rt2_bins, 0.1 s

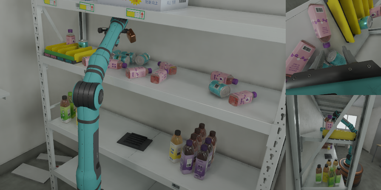R 622 213 612, 27 52 -81, 49 65 58, 56. Base. Camera -874 -625 1043, 85 33 -40, 38 -92 5

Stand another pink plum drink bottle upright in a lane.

0 129 130 123 121 133 129 143 128 128 128
